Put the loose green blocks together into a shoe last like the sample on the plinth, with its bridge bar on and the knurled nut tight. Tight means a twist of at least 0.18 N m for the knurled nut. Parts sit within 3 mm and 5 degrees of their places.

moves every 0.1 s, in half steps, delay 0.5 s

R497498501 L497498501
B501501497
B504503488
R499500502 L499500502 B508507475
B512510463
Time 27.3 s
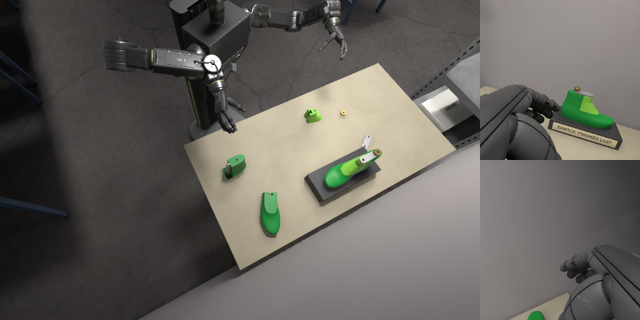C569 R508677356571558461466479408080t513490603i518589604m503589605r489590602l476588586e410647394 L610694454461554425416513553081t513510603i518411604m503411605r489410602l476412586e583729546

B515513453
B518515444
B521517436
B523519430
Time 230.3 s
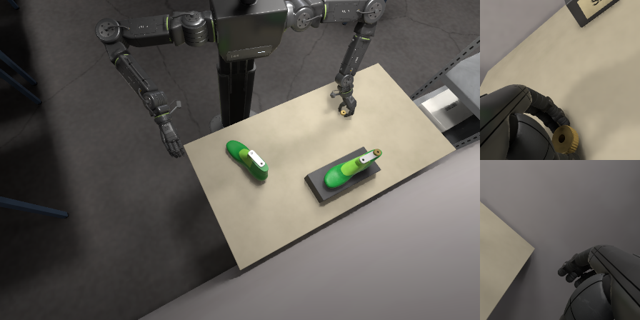C569 R448717346515594469540466415073t512496605i517581606m503582605r489582602l477582589e388665436 L655771428500600500427500568025t512480605i520443606m506442606r492466555l482467550e642664485

hold
hold
L499492502m500504499r500500498l500500498
L499486502
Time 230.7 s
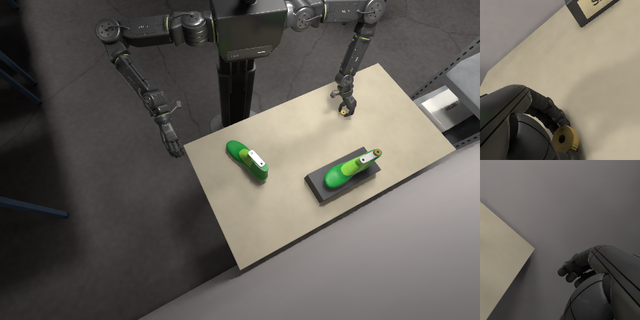C569 R448717346515594469540466415073t512496605i517581606m503582605r489582602l477582589e388665436 L655771428500600500427500568025t513479604i520442605m505442606r492466553l482467548e642664485

L500476500
L498466499
L497458501r500499499l500499499
L499452502
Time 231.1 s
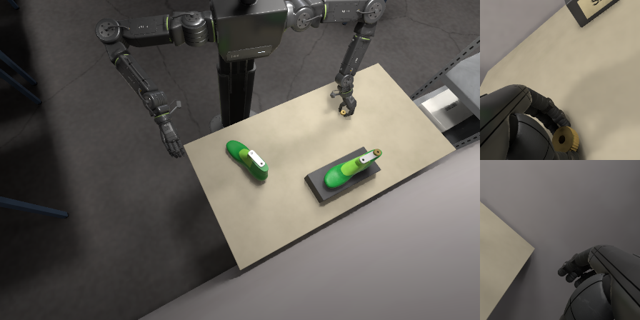C569 R448717346515594469540466415073t512496605i517581606m503582605r489582602l477582589e388665436 L655771428500600500427500568024t512479604i520443605m505443605r492466551l483467546e642664485

L499452502
L497458501e494468517
L499472502r500499499l500499500
L499486502
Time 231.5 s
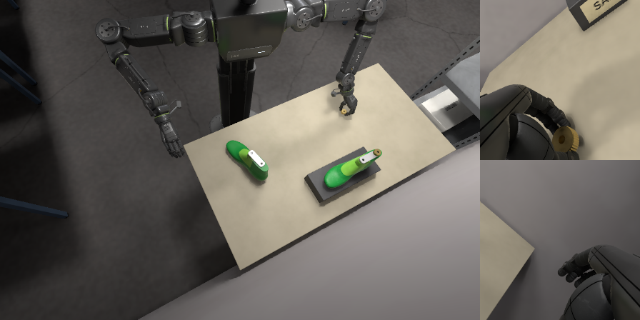C569 R448717346515594469540466415073t512496605i517581606m503582605r489582602l477582589e388665436 L655768428500600500427500568024t512479604i520443606m505442605r492466550l482467545e642662485

hold
hold
B501500500
B509498497
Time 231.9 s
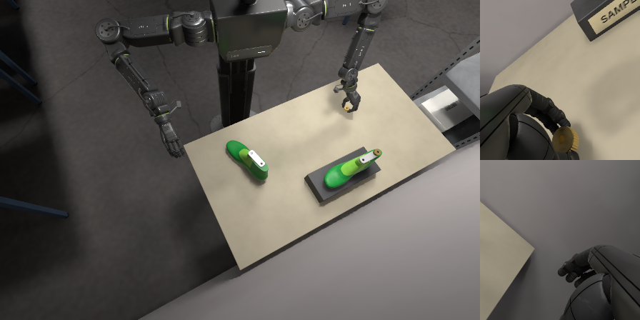C569 R448717346515594469540466415073t512496605i517581606m503582605r489582602l477582589e388665436 L654759428500600500427500568024t512479604i520443606m505442605r492465549l482466544e641654488

B522493493
L499500494502500501500 B534490490
B538489488
B533490489
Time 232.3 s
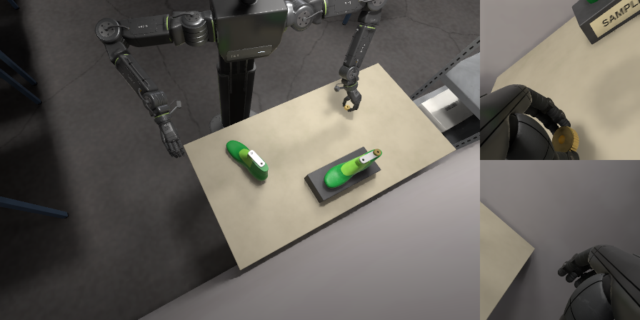C569 R448717346515594469540466415073t512496605i517581606m503582605r489582602l477582589e388665436 L654759428500600500427500568024t512479604i520443606m505442605r492465548l482466544e641654488

B521494494
hold
hold
hold
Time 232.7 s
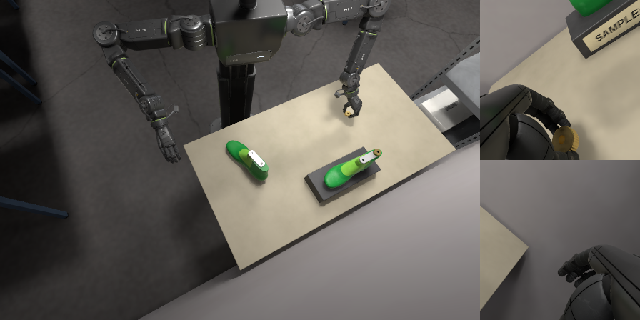C569 R445716337514594468538465414073t512496605i517581606m503582605r489582602l477582589e387665429 L653758415500600500428500570024t512479604i520443605m505442605r492465548l482466544e640654477

hold
hold
L498500492
hold
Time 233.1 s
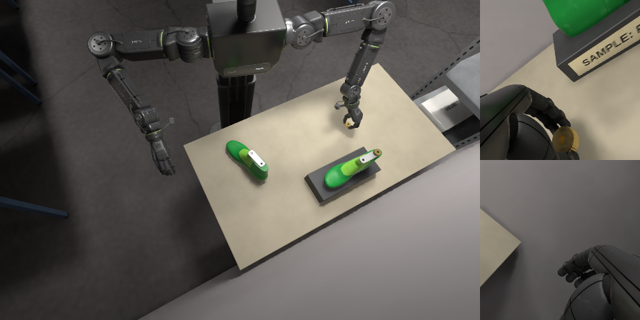C569 R442717330514594469537466414073t512496605i517581606m503582605r489582602l477582589e385665423 L651758404500600500430500571024t512479604i520443606m505442605r492465548l482466544e640653465

hold
hold
hold
hold
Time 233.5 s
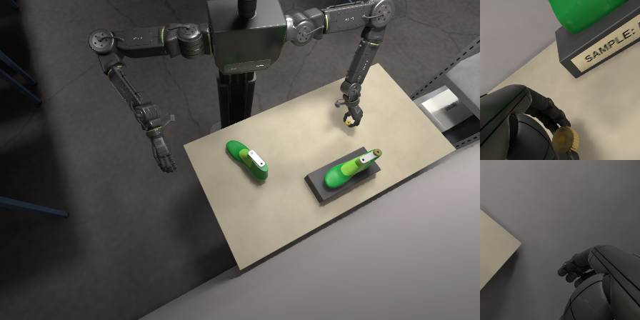C569 R442717329514594469537466413073t512496605i517581606m503582605r489582602l477582589e385665422 L651759403500600501430499571024t512479604i520443606m505442605r492465548l482466544e640654465

hold
hold
Rt500498500i500504499m500501500r500501500
Rt500489497i500514495m500508498r500505498l500502499
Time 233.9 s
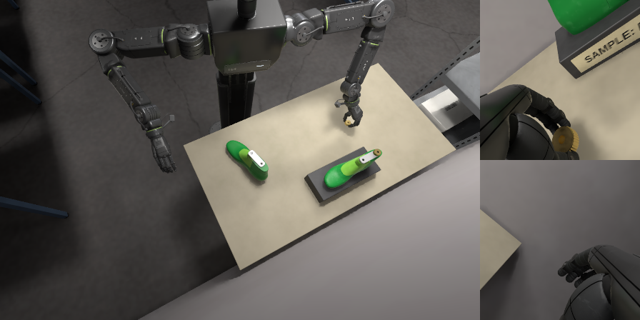C569 R442717330514594469537466414073t512496605i517581606m503582605r489582602l477582589e385665422 L651759404500600500430500571024t512479604i520443606m505442605r492465548l482466544e640654465

Rt499480491i500519491m500519492r501511496l499508495
Rt499478487i500523486m500521490r501521491l498515490
Rt500483487m500519489r500523488l498519484
Rt501491492i500509493m500512493
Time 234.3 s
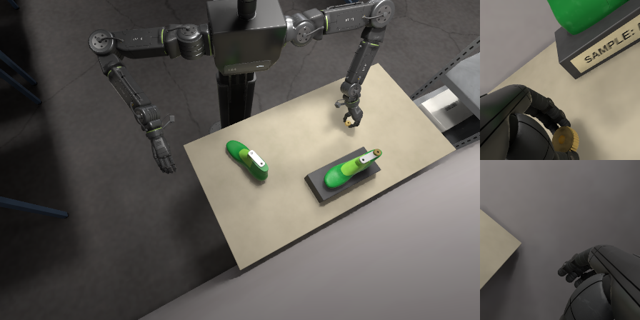C569 R442717329514594469537466414073t512496605i517581606m503582605r489582602l477582589e385665422 L651759404500600501430499571024t512479604i520443606m505442605r492465548l482466544e640654465

Rt501496496m500506496r500509493
hold
hold
Rl499503497 Le499506506
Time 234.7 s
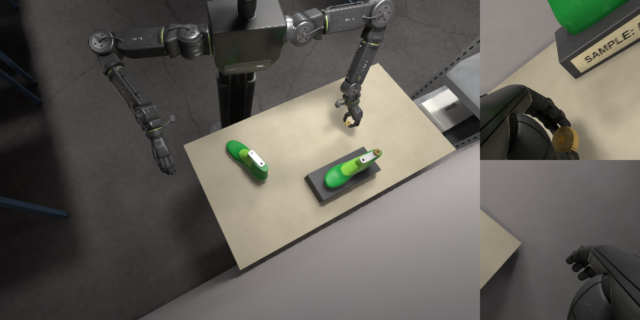C569 R442717329514594469537466414080t512475595i517604594m503602597r490598596l476592583e385665422 L651759404500600500430499571024t512479604i520443606m505442605r492465548l482466544e640654465

Le498508515
Rl499503496 Le497510520
Rl499502497 Le496516521
hold
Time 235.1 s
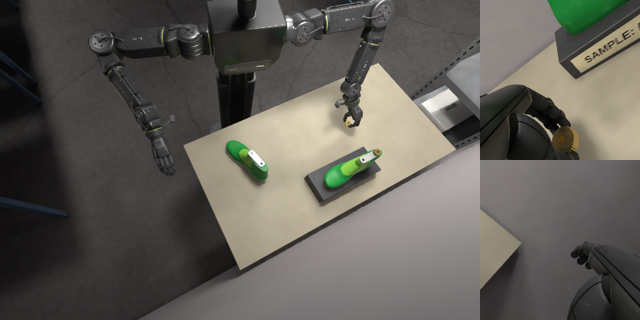C569 R442717329514594469537466414080t513469589i517610590m503610591r490611587l475601575e385665422 L651759404500600500430499571024t512479604i520443606m505442605r492465548l482466544e640654465

Le497516517
Le496518518
R501500503t500502502i500498502m500497502r500498502l501497503 L496498500e496516521
R511506509496490502500t500504504i500495504m500494504r500495505 L478492489500498500500
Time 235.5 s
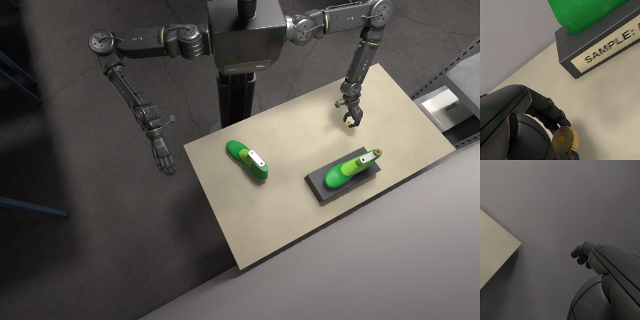C569 R442717329514594469537466414080t513469589i517610590m503610591r490611587l475604572e385665422 L651759404500600500430499571024t512479604i520443606m505442605r492465548l482466544e640655467

R525514517492480505500t500504504i500495504l501498502 L455486475500496500500
R539522524489470507500t500503503i500496504m500496504r500495504 L430480462500492500500
R549528528488464509500t500503502m500498502 L413476451500490500500
R555530529487460511500 L404474446500490500500
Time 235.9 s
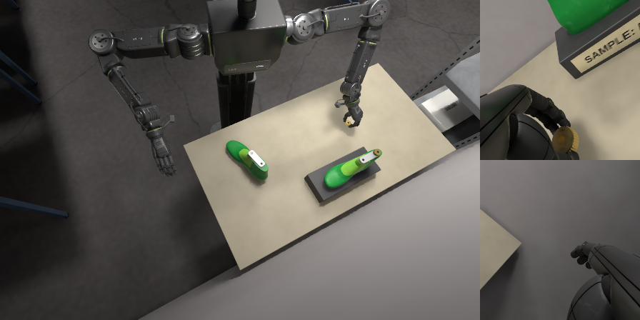C569 R442717329514594469537466414080t513469589i517610590m503610591r490611587l475603572e385665422 L651759404500600501430500571024t512479604i520443606m505442605r492465548l482466544e639658470

R557530533485456509500t500502501i500497501m500498500 L401474444500490500500
R559530534485456509500i500499500m501500500 L400476446500490500500
R559530534485458509500 L401476447500490500500
R556530532487460511500m500501500 L405478449500490500500
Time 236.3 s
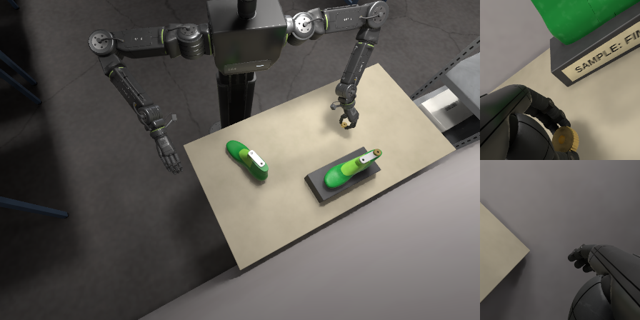C569 R447719332515593466548463421080t513473594i517605595m503604596r490605593l476599577e385665421 L643756399500600500427500569024t512479604i520443605m505442605r492465548l482466544e639660469

R552528530488460509500 L408478451500490500500e502534405
R544524524489466507500 L416484458499492502500e497506390
R532516520492476505500 L439486470e495464386
R524510515493482503500 L463486480501496498500e490444398
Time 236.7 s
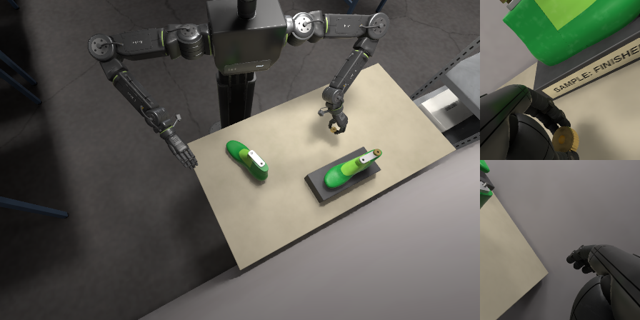C569 R457725337518591462569461439080t513476595i517602596m503603597r490604593l476599577e386665417 L626752389500600500423500564024t512479604i520443605m505442605r492465548l482466544e641666460

R518508513495486504500 L476484485e484442411
R519508512496486502500 L475486487501496498500e480450417
R519508512496488502500 L472488485500496500500e476456420
R520510513495486504500 L465488481500496500500e468458415
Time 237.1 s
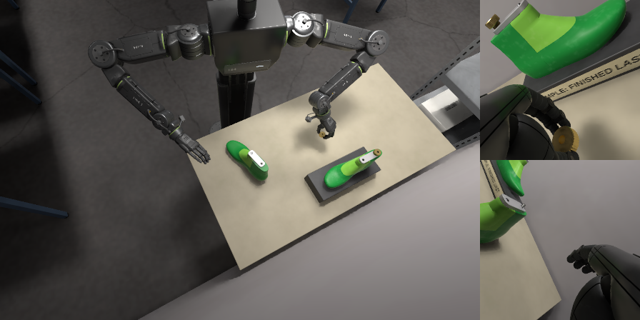C569 R467730342522588459583461461080t513476595i517603596m503604597r490604593l476599577e387666411 L609749380499600500420499559024t512479604i520443606m505442605r492465548l482466544e641670439

R533516518491476506500 L446484469500494500500e445448387
R545524525488466509500 L423478457501492498500e419444364
R554530531485460509500 L408476448501490498500e399442358
R556534532485458509500 L401476447501488498500e393452376
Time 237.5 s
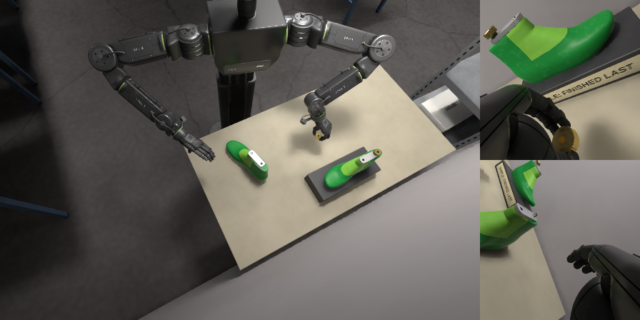C569 R470731343524588459587462468080t513476595i517603596m503604597r490604593l476599577e388666408 L605747377500600500418500558024t512479604i520443606m505442605r492465548l482466544e639663427

R556532532485458509500 L400474446500488500500t501492498m500505498e391458395
R557530533485458509500 L399474447500490500500e379454410
R557528533487456511500 L399474447499490502500e376454424
R557528533487456511500 L400476446499490502500e376456438
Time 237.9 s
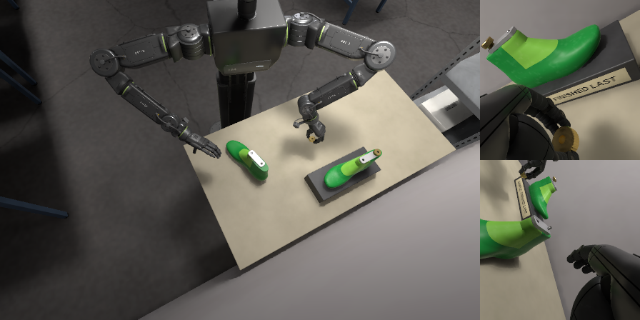C569 R476734346526587457592464484080t513476595i517603596m503604597r490604593l476599577e389667404 L595744371500600500416500554024t512479604i520443606m505442605r492465548l482466544e631654409

R557530533485458512500 L401476447502490501500e388472453
R559530534484458511500 L404474446500490500500e405490463
R559530534484458511500 L403472448500490500500e413498470
R557530533485458509500 L404472446499490502500e404490476
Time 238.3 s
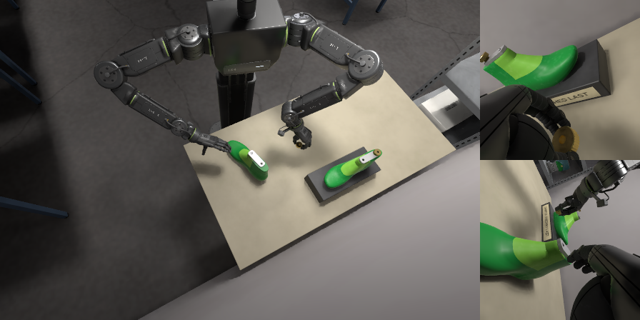C569 R486740351532584457595470511080t513476595i517603596m503604597r490604593l476599577e393669394 L577740361501600500413501549024t512480604i520444605m505443605r492465548l482466544e611646389

R557530533487458511500 L404472446499490502500e394486482
R558528531487458511500 L405470449499490502500e408500486
R553524528487462511500 L413472454500490500500e422508490
R545520523488468509500 L429476463499492502500e434510492
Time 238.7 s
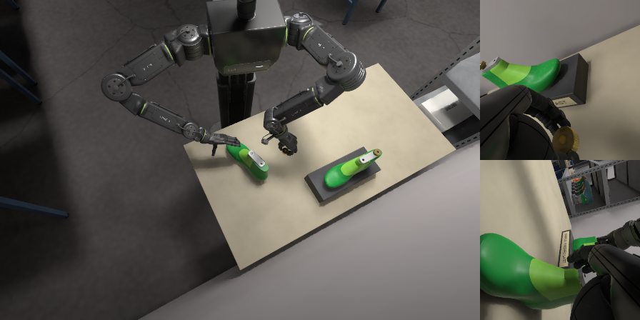C569 R496745357538583458590478538080t513476595i517603596m503604597r490604593l476599577e401670382 L560736351501600501410501543024t512480604i520444605m505443605r492465548l482466544e591640379

R529512513492480505500 L457484478e453502497
L479492492e478504498
R506500506 Le491502499
hold
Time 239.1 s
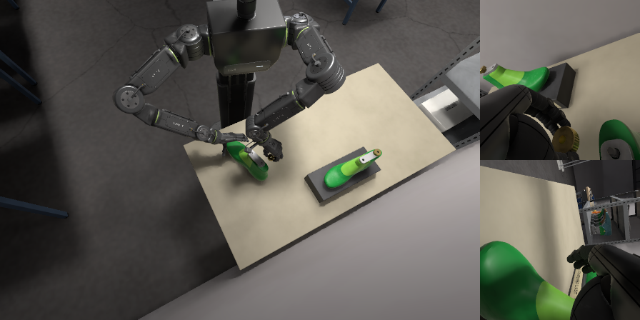C569 R507751362543582461578488561080t513476595i517603596m503604597r490604593l476599577e412670370 L542731342501600501407501536024t512480604i520444605m505443605r492465548l482466544e573639375

hold
R501514503 L503504502
R499532502 L505512503
R498546503502500501500 L504516505497500501500e506520494
